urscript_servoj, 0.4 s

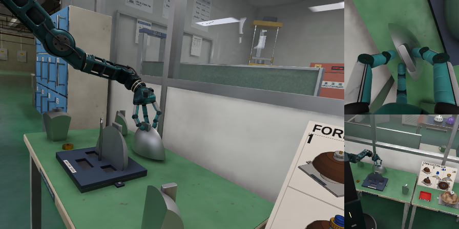R joints 43 38 40 -61 -58 -104, 392 -474 122, -16 -31 -94, 10 94 -33, 33, tips 0 -23 152, 27 16 152, -18 10 153. Torso joints 811. Base. Camera -447 -681 334, 97 14 -18, 16 -98 11
servoj([0.7549, 0.6710, 0.7027, -1.0665, -1.0135, -1.8091])
rq_move(198)
set_thumb([0.000, -0.023, 0.152])
set_index([0.027, 0.016, 0.152])
set_middle([-0.018, 0.010, 0.153])
set_torso([0.811])
set_base([0.000, 0.000, 0.0000])

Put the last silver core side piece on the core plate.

servoj([0.7548, 0.6720, 0.7007, -1.0670, -1.0131, -1.8083])
rq_move(215)
set_thumb([0.000, -0.016, 0.153])
set_index([0.028, 0.015, 0.152])
set_middle([-0.010, 0.006, 0.153])
set_base([0.000, 0.000, -0.0001])
